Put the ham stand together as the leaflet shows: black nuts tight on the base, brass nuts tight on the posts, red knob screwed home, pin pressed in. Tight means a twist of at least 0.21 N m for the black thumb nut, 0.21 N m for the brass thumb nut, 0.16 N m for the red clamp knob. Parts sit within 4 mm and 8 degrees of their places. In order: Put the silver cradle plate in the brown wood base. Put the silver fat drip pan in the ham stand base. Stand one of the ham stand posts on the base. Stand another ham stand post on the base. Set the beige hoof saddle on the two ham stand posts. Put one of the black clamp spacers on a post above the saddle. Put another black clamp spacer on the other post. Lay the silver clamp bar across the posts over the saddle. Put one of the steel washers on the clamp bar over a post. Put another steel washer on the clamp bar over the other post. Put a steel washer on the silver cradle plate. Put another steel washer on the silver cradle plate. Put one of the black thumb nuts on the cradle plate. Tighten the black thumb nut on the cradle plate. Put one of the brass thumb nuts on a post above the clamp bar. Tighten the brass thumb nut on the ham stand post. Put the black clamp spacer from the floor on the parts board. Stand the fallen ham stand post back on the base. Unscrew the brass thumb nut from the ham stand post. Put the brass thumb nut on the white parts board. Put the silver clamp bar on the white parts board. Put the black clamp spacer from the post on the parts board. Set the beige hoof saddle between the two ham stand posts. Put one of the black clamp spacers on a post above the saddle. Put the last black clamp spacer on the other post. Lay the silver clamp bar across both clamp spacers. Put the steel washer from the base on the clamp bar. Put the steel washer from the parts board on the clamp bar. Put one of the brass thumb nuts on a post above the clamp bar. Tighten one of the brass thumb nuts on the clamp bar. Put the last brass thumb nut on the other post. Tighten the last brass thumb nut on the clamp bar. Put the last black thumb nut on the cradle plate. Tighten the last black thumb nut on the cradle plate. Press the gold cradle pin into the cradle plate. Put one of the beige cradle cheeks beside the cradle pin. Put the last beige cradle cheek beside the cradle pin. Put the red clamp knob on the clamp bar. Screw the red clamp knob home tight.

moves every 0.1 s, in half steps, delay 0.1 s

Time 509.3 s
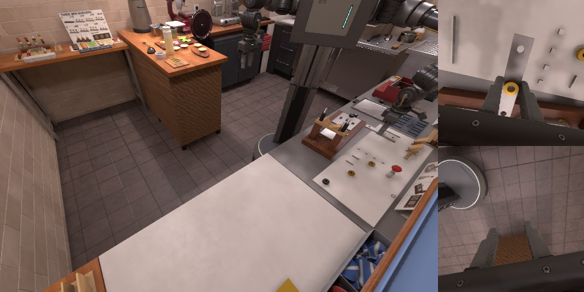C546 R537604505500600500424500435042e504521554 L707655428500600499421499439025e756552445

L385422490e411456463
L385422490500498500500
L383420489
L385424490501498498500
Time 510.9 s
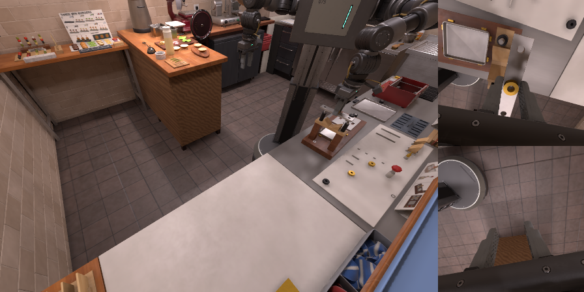C546 R537604505500600500424500435042e504521554 L632621420500600500424500435025e686529439

hold
hold
hold
L513500510
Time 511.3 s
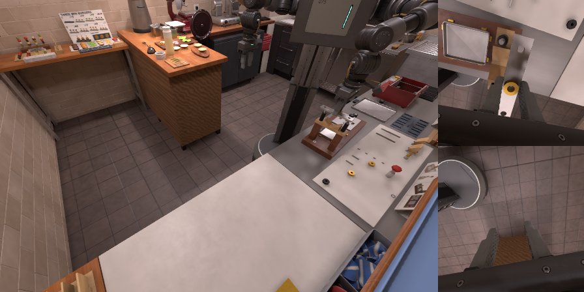C546 R537604505500600500424500435042e504521554 L632621420500600500424500435025e686529439

L527502520
L531504524498500499500
L525506519
L514508512
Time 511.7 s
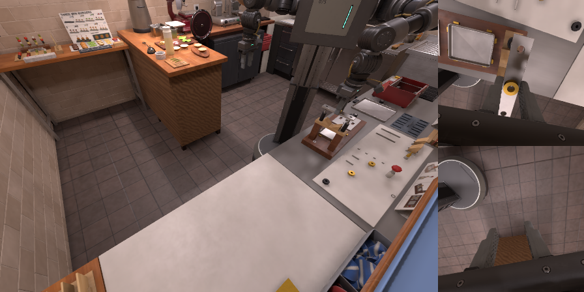C546 R537604505500600500424500435042e504521554 L636622423500600499424500435025e690529438

L505508504
L500508500
L500508500
hold
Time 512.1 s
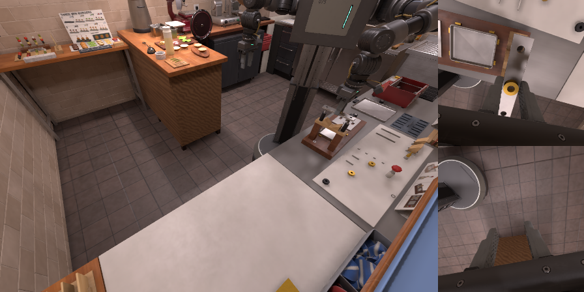C546 R537604505500600500424500435042e504521554 L637624424500600500424500435025e692530437

hold
hold
hold
hold
L500512500
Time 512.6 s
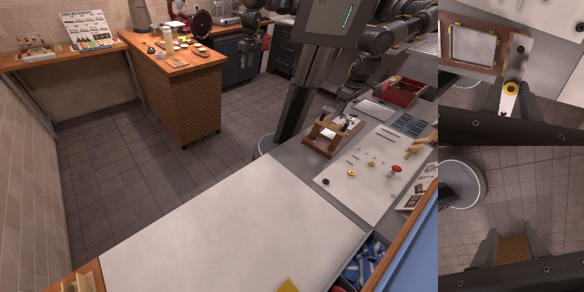C546 R537604505500600500424500435042e504521554 L637625424500600500424500435025e692531437

L500524500500498500500
L502528501
L500520500
L500514500
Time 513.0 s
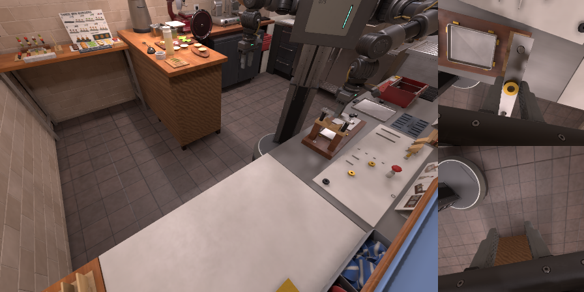C546 R537604505500600500424500435042e504521554 L637628424500600500424500435025e691533437

L499508502
hold
L502502501
hold
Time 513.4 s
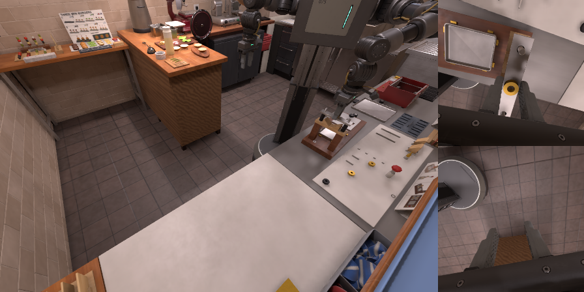C546 R537604505500600500424500435042e504521554 L637630424500600500424500435025e691535437

hold
L502502501500500500515
hold
L500502500
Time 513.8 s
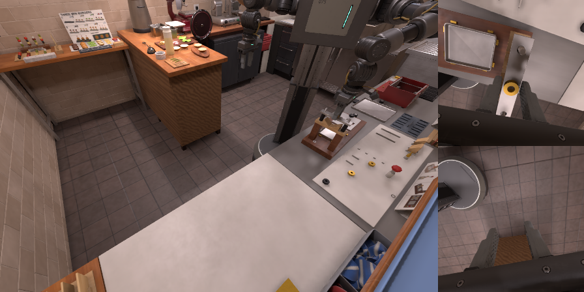C546 R537604505500600500424500435042e504521554 L637631424500600500424500435036e691535437

hold
L500492500
L500476500
L500456500
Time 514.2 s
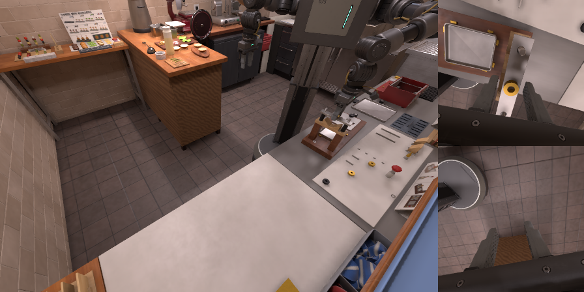C546 R537604505500600500424500435042e504521554 L637630424500600500424500435040e691535437

L500438500
L502436501
L500446500e504456506
L502468501e498470506
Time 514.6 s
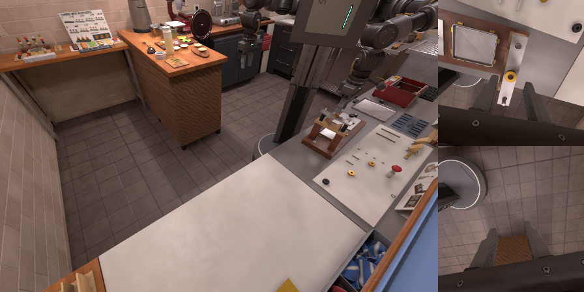C546 R537604505500600500424500435042e504521554 L637619424500600500424500435040e693528437

L500486500e497486503
L500496500e500500500
hold
hold
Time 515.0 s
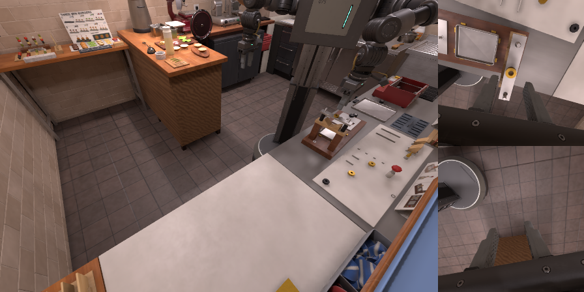C546 R537604505500600500424500435042e504521554 L637616424500600500424500435040e693524438

hold
B507500501
B519500503
B532500505
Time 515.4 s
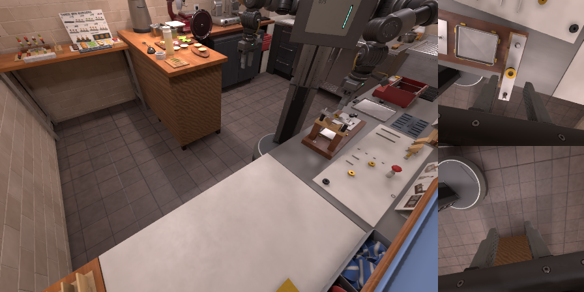C546 R537604504500600499424500435042e504521553 L637615423500600499424499434040e693525437

B543500506
L495508487503500499500 B553500508
B559500509
B561501510
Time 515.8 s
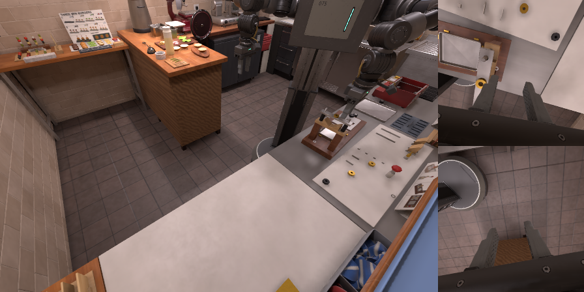C546 R531604484500600500425500433042e498521535 L633616405500600500426500433040e688525422

B561501511
L503498503 B555501508
B549500506
B539500505
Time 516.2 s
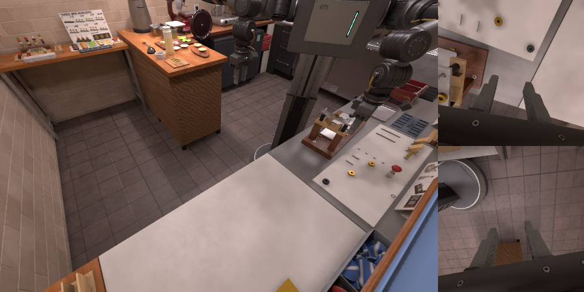C546 R524604457500600500427500431042e489521507 L628616381500600500428500431040e683525400

B527500505
B512500503
hold
hold
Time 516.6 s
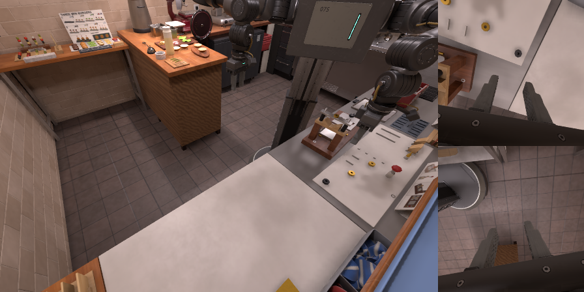C546 R521605446501600500428501431042e486521494 L626617372500600501428501430040e681525390

hold
hold
hold
hold
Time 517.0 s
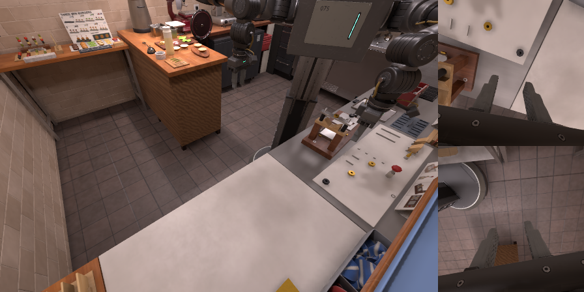C546 R522604448500600500428500431042e486521494 L627616373500600500428500430040e681525390

hold
hold
L502508516503510503460
L499524528508522508500
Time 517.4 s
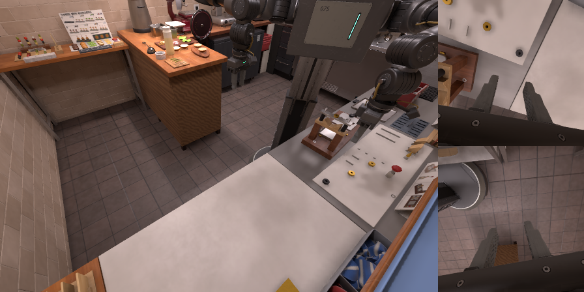C546 R522604448500600500428500431042e486521494 L626616373500600500428500431040e681525390

L496546546515540511500
L496560561521552513500
L497570575525560513500
L499570582528564511500
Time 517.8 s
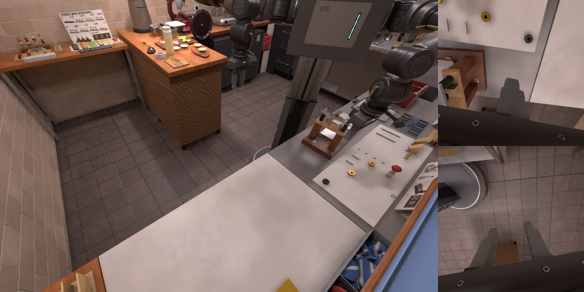C546 R521604448500600500428500431042e486521494 L626625383495599512412501453000e684530389

L500572584529566510500
L502572583530566506500
L502572583532566502500e438548513
L504572580532564500500e420546517
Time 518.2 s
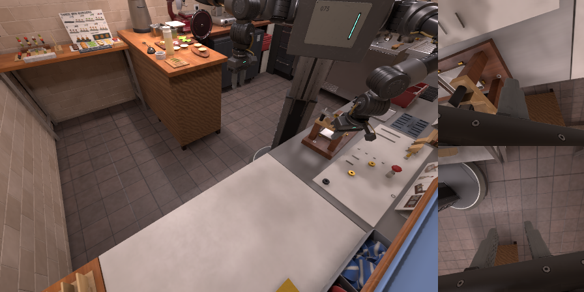C546 R522604448500600500428500431042e486521494 L626639399500595533400501497000e680540388

L507570578530564495500
L508570579529566492500e393562540
L508564575526562489500e390572552
L509560568524558488500e394578562
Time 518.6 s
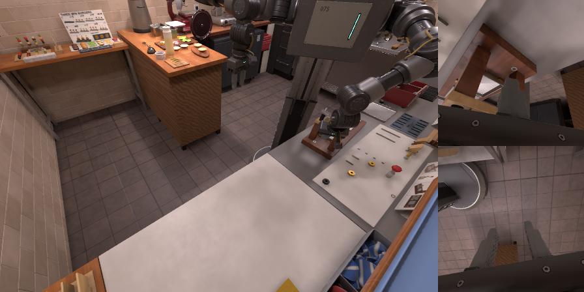C546 R521604448500600500428500431042e486521494 L627653414520586547408500539000e662550394

L507548552518546488500
L505532535512532492500
L503516514
L502506505
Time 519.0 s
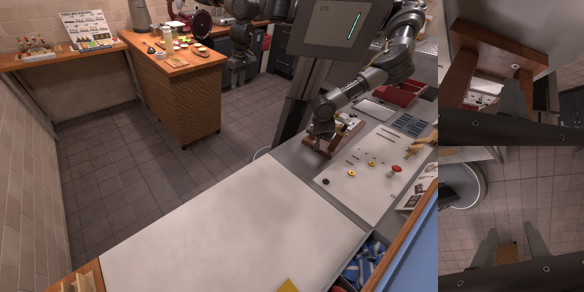C546 R521604448500600500428500431042e486521494 L628662424539578549423500563000e645562405

hold
hold
hold
L505512504
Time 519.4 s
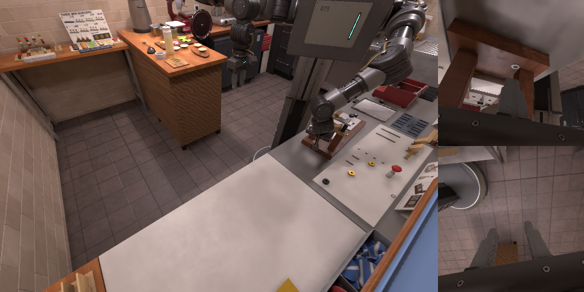C546 R522604448500600500428500431042e486521494 L628662424540578548423500564000e643563406

L509524510501502498500
L514532512
L514532514
L513528512
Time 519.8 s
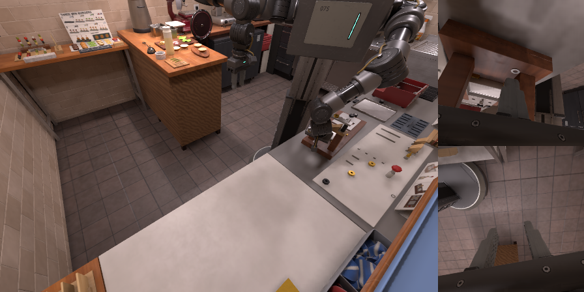C546 R521604448500600500428500431042e486521494 L630666426541577548424500564000e643566407

L511522511
L507512505
hold
hold
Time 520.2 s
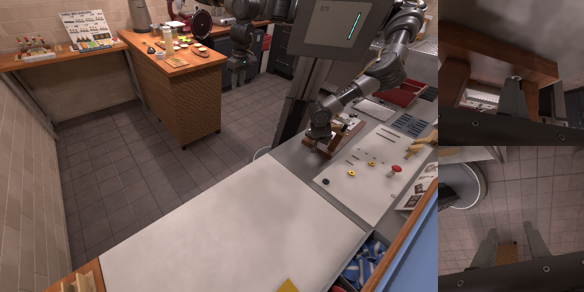C546 R521604448500600500428500431042e486521494 L631670427541578548423500564000e644569407

L500500500
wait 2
L500502500
L500504500
L500506500
L500506500e503512503
Le506516502
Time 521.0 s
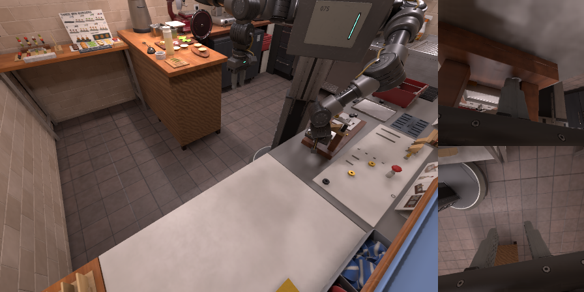C546 R521604448500600500428500431042e486521494 L631671427541578548424500564000e644570408

L500500500e500498500
hold
hold
hold
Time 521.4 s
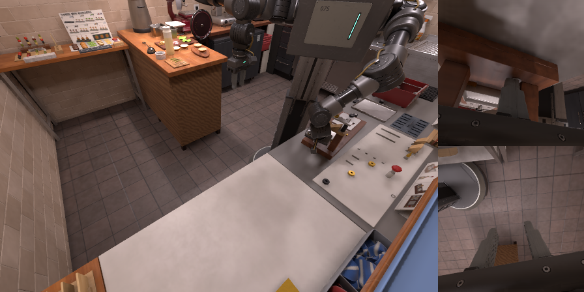C546 R522604448500600500428500431042e486521494 L631671427541578548424500564000e644570408

hold
hold
L501502498
L502504494
L502504490e503510503
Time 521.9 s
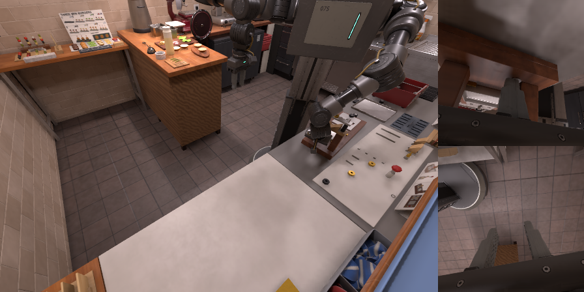C546 R521604448500600500428500431042e486521494 L631671427541578548423500564000e644570408

L503504486e504512502
L504504484e504510502
L505504483498500499500
L502502484
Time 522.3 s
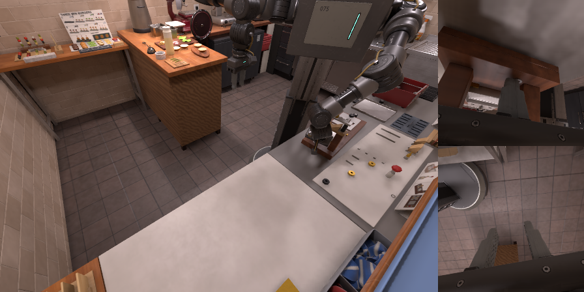C546 R521604448500600500428500431042e486521494 L632671425541577549423500564000e644572408

L504502484
L504502484
L504502484
L503496488
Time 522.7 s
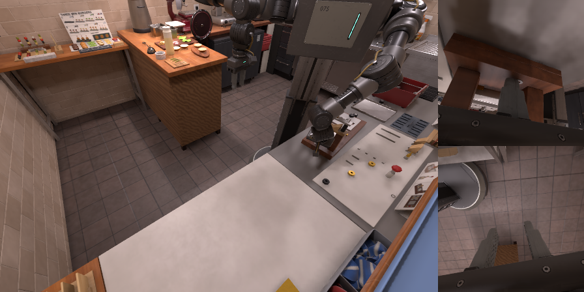C546 R521604448500600500428500431042e486521494 L632671422541578548423500564000e644572408

L501486492500500500528
L494476498
L487472501
L488480502
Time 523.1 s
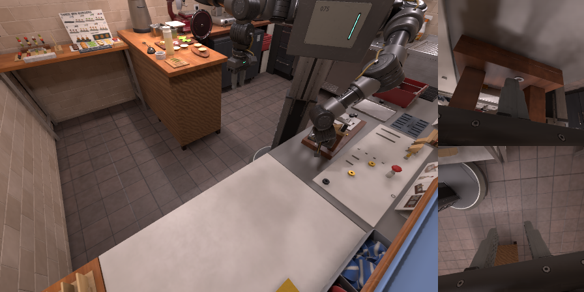C546 R521604448500600500428500431042e486521494 L632669421541578548423500564000e644570408

L495490502
hold
hold
hold
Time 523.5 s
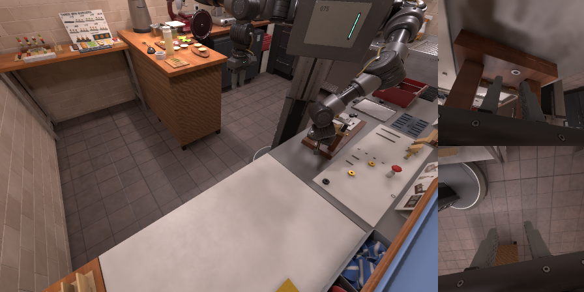C546 R521604448500600500428500431042e486521494 L631666421541578548423500564028e643568407

hold
hold
L499500502500494500497
L498502504500486500507
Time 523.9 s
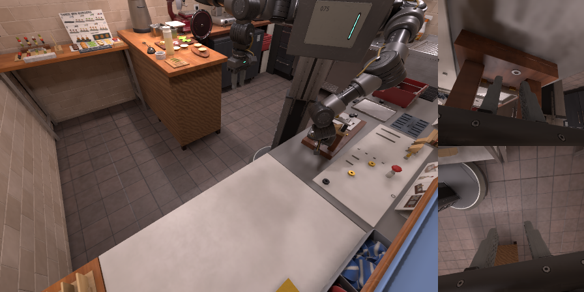C546 R521604448500600500428500431042e486521494 L631667421541578548423500564028e643568407

L500504504503476499500
L501504509503468499500
L501504509503464499500
L499504508503464499500
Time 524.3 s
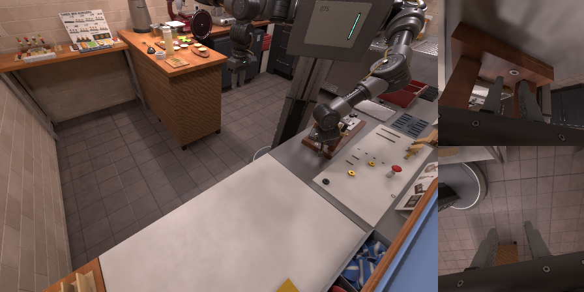C546 R521604448500600500428500431042e486521494 L631667422533577555413501550025e648570405

L498502506503472499500
L498502504502480501500
hold
hold
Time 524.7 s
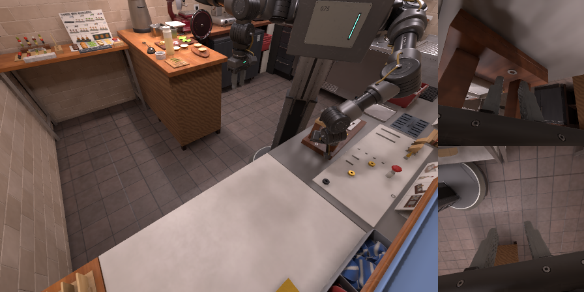C546 R521604448500600500428500431042e486521494 L630668423522576561406500534025e656572401

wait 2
L501502503
L502506505
L503508508
L503510508503498499500
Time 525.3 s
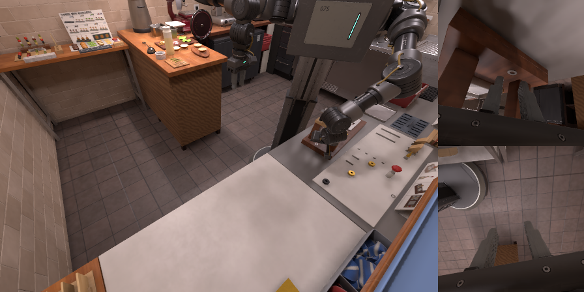C546 R521604448500600500428500431042e486521494 L630668423522576561406500534025e657573401

L504510506
L502512505
L501512503
L499510502
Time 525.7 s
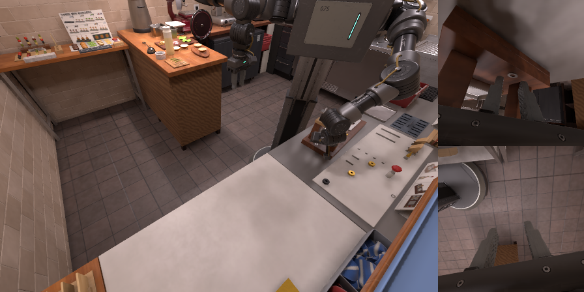C546 R521604448500600500428500431042e486521494 L631670425522575562406500533025e657575402

L500508500
L500508500
L500500500
hold
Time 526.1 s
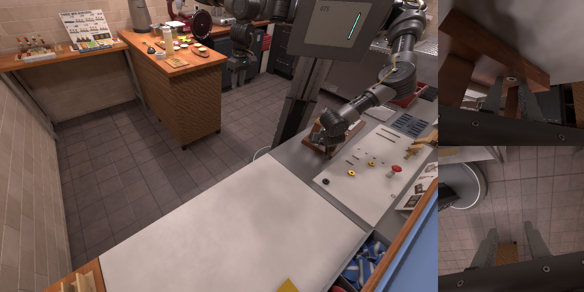C546 R521604448500600500428500431042e486521494 L631672425522575562406500533025e656576403

hold
hold
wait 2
L503500499500500500475
hold
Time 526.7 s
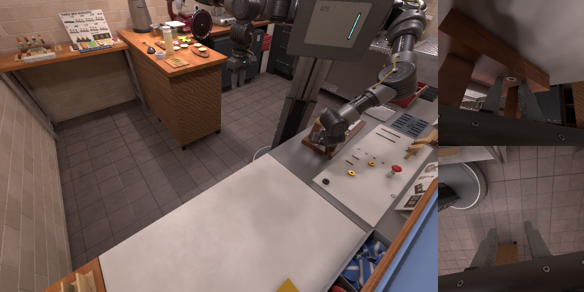C546 R521604448500600500428500431042e486521494 L631672425522575562406500533025e656576402

hold
hold
hold
hold
L497484492
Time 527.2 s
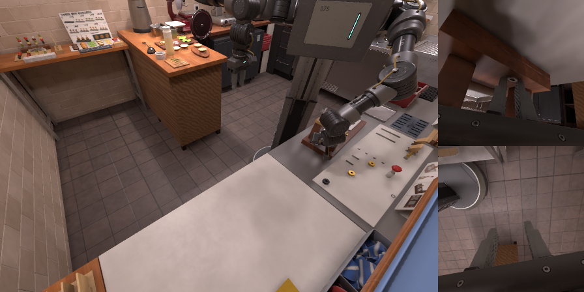C546 R521604448500600500428500431042e486521494 L631672425522575562406500533013e657575402

L493466484
L490442477
L487430479
L470414494e496430483
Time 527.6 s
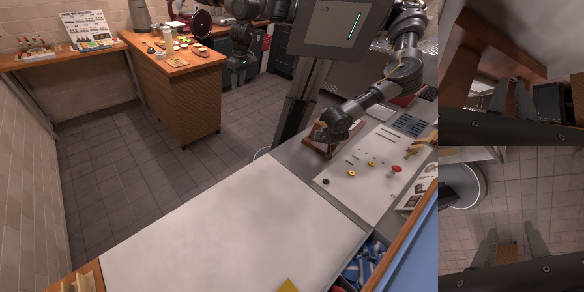C546 R521604448500600500428500431042e486521494 L630664421522575562406500533013e657571401

L453404515500500500500e488426487
L445398529e484420491
L445396534499500502500e486420492
L456392538e499420493
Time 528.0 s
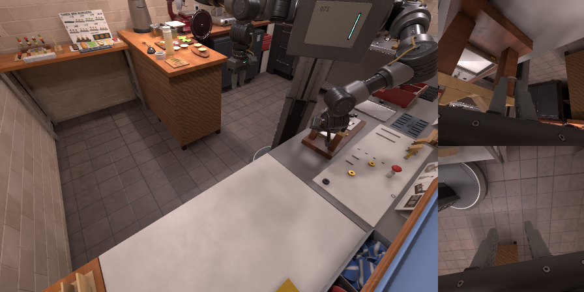C546 R521604448500600500428500431042e486521494 L621646424522576562406500533013e655558398

L474390541499500502500e512416487
L504394547
L534402549498500499500
L565428546
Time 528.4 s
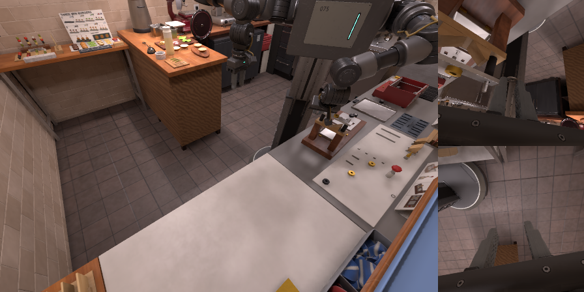C546 R521604448500600500428500431042e486521494 L617625433521577560406500534013e657542395

L580456537500498500500
L564494524
L534520512
L509524504
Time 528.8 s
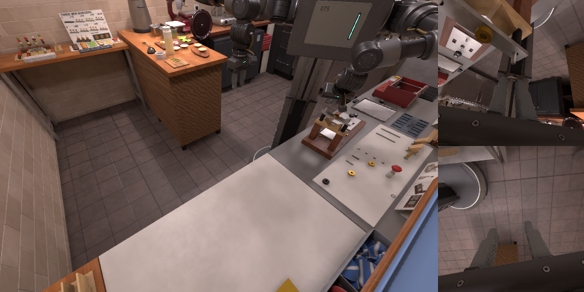C546 R522604448500600500428500431042e486521494 L630618439520577560405499533013e673538390

L500512500
hold
hold
hold
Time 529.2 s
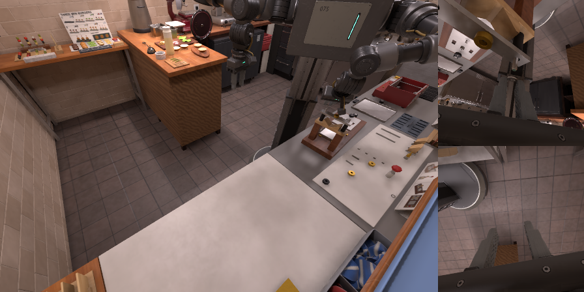C546 R521604448500600500428500431042e486521494 L630620439521577560405500533013e673540390

hold
L497502490
L492506482500502500500
L493508480
